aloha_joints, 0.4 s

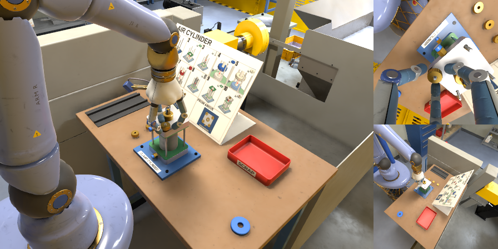R joints -5 2 0 122 0 57 -4, 395 32 162, 0 0 -100, 99 16 0, 35, tips 0 -26 147, 22 13 147, -22 12 146. Torso joints 514. Base. Camera 1 -407 646, 57 52 -64, 69 -72 3
[-0.092, 0.026, 0.003, 2.124, -0.001, 0.991, -0.063, 0.25, 0.000, -0.026, 0.147, 0.022, 0.013, 0.147, -0.022, 0.012, 0.146, 0.514, 0.000, 0.000, 0.000]

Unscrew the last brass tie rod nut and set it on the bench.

[-0.092, 0.026, 0.003, 2.124, 0.000, 0.990, -0.066, 0.17, 0.000, -0.021, 0.147, 0.018, 0.011, 0.147, -0.019, 0.010, 0.146, 0.514, 0.000, 0.000, 0.000]
